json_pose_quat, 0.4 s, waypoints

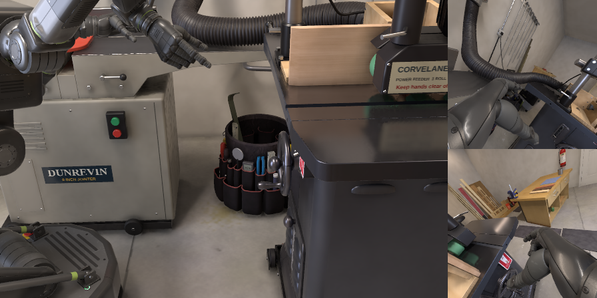R 366 -457 982, 66 -52 -55, -64 -76 -5, 63, tips 15 -7 124, 15 99 125, 6 44 74, -10 40 67, -21 39 60. L 484 -63 944, 38 -87 -32, -92 -32 -22, 96, tips 15 12 123, 21 -106 124, 4 -106 125, -13 -107 122, -28 -104 102. Camera -404 -1277 1368, 62 61 -50, 69 -72 -2
{"right": {"position": [0.366, -0.457, 0.982], "rotation": [0.140, 0.822, -0.314, 0.454], "gripper": 0.063, "thumb": [0.015, -0.007, 0.124], "index": [0.015, 0.099, 0.125], "middle": [0.006, 0.044, 0.074], "ring": [-0.010, 0.040, 0.067], "little": [-0.021, 0.039, 0.060]}, "left": {"position": [0.484, -0.063, 0.944], "rotation": [0.260, 0.622, -0.522, 0.523], "gripper": 0.096, "thumb": [0.015, 0.012, 0.123], "index": [0.021, -0.106, 0.124], "middle": [0.004, -0.106, 0.125], "ring": [-0.013, -0.107, 0.122], "little": [-0.028, -0.104, 0.102]}}

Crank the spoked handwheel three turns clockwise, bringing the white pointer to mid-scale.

{"right": {"position": [0.383, -0.458, 0.945], "rotation": [0.017, 0.716, -0.497, 0.490], "gripper": 0.034, "thumb": [0.015, 0.014, 0.124], "index": [0.015, 0.079, 0.125], "middle": [0.006, 0.043, 0.075], "ring": [-0.010, 0.040, 0.066], "little": [-0.021, 0.039, 0.059]}, "left": {"rotation": [0.260, 0.621, -0.522, 0.524]}}
